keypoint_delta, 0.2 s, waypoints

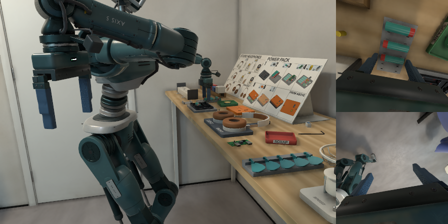R -202 124 515, 0 100 0, -27 0 -96, 110. L 223 321 1612, 0 100 0, 17 0 -99, 76. Base. Camera 1200, -1 24 97, 100 4 0

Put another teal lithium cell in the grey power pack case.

L499499499497500521505500478 B500500500
